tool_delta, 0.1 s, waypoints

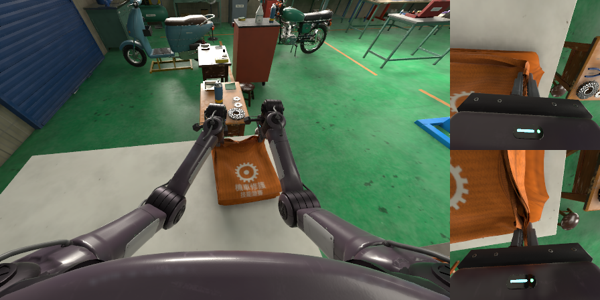R 177 563 514, -2 99 14, -13 -15 98, 8. L -35 564 487, -2 99 14, -12 -14 98, 8. Base. Head 0 52. Camera 693, 0 79 62, 100 0 0

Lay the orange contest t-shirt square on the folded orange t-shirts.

R500505514507500500499 L500505513506500500499 B500500500 E502500
